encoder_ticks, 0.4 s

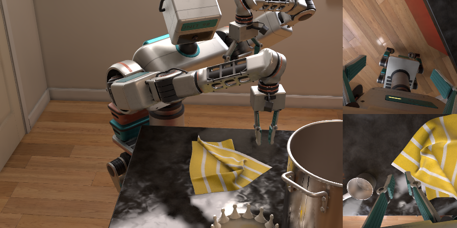R joints 141 7 -87 41 -135 144 13, 750 -142 109, 0 0 -100, -55 -84 0, 27. L joints 159 24 -76 107 -93 132 -135, 409 88 173, 0 0 -100, 0 -100 0, 144. Torso joints 108. Camera 1749 -1267 1072, -69 52 -50, 62 79 -3
3658,2131,1053,2519,511,3684,2198,27,3853,2322,1178,3261,994,3544,517,144,108

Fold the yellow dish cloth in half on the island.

3640,2140,1066,2538,506,3669,2230,27,3853,2322,1178,3260,994,3544,517,144,108
